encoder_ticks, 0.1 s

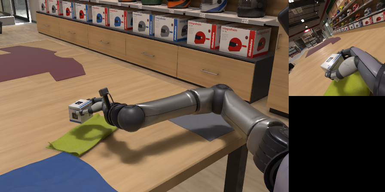R joints 105 75 77 112 15 82 -11, 577 -393 82, 96 -13 -24, -13 -99 1, 58, tips 13 6 105, 17 78 107, 3 75 106, -11 75 102. Torso joints 520. Camera 338 458 473, 6 -92 -38, -100 -6 0
3241,2907,2924,3326,2216,2983,1928,58,13,6,105,17,78,107,3,75,106,-11,75,102,520

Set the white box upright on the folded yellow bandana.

3219,2940,2899,3410,2180,3026,1975,44,13,21,104,17,73,108,4,64,104,-10,72,102,520
